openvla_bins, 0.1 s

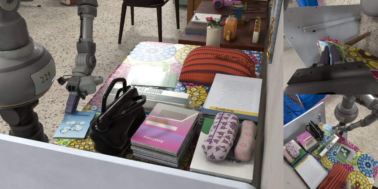R -275 64 1354, -21 89 -40, 18 44 88, 11. Camera 769, -4 -85 -52

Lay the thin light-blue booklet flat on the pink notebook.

128 127 128 128 128 128 1
